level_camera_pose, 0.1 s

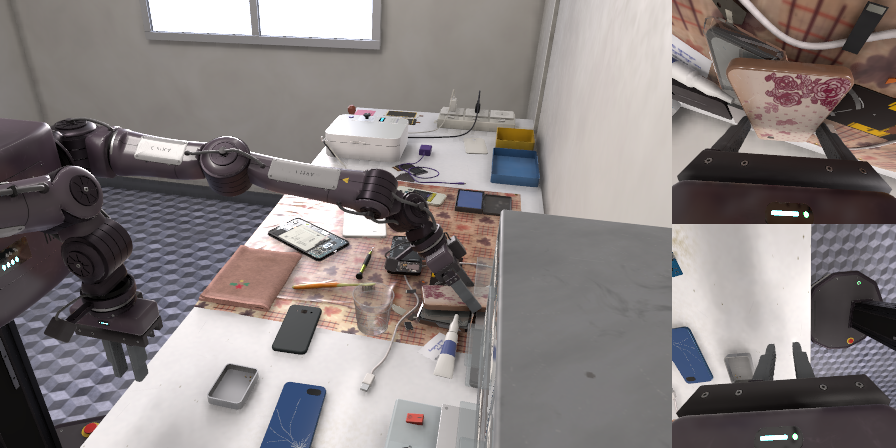R -311 573 596, 0 100 0, -96 0 26, 24. L 256 643 867, 61 76 -23, 11 21 97, 94. Camera 670, -1 49 87, 100 1 0
R422643399500600500404500526024 L564661467561576477511521597094

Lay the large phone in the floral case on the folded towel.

L564661467561576477511521597085
